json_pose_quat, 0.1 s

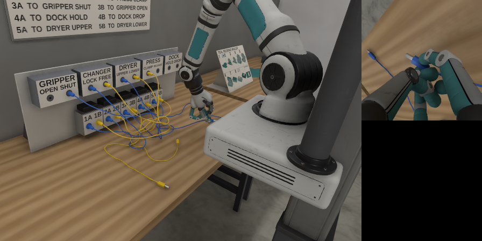R 411 -275 82, -35 -32 -88, 93 -5 -35, 29, tips 0 29 99, 10 -7 145, 16 22 108, -10 7 145, 14 4 119. Base. Camera -81 675 593, 51 -74 -45, -80 -60 9
{"arm": {"position": [0.411, -0.275, 0.082], "rotation": [0.014, -0.683, -0.688, 0.243], "gripper": 0.029, "thumb": [0.000, 0.029, 0.099], "index": [0.010, -0.007, 0.145], "middle": [0.016, 0.022, 0.108], "ring": [-0.010, 0.007, 0.145], "little": [0.014, 0.004, 0.119]}, "base": [0.000, 0.000, 0.000]}

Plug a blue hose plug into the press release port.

{"arm": {"position": [0.414, -0.275, 0.087], "rotation": [0.003, -0.668, -0.704, 0.240], "gripper": 0.026, "thumb": [0.000, 0.028, 0.100], "index": [-0.007, 0.003, 0.133], "ring": [0.005, -0.005, 0.134], "little": [0.016, 0.006, 0.116]}}
